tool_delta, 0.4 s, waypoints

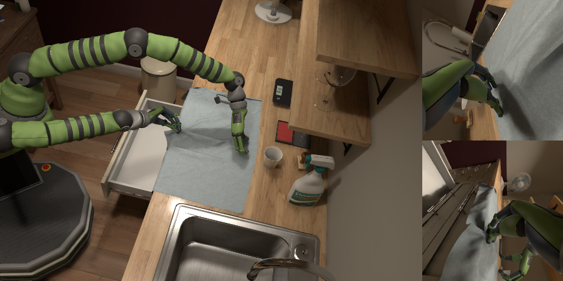R -25 1169 959, 78 62 -10, 24 -14 96, 0, tips 15 38 146, 24 49 145, 6 42 144. L 246 1159 900, 45 89 -11, 18 3 98, 52, tips 15 -8 146, 23 -74 144, 6 -75 144. Camera 2098, 8 79 61, 100 -10 0

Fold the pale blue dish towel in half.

R503499502501500499500t501516498i497487494m500495498 L508500494498505501499t500500500i499501500m500500500
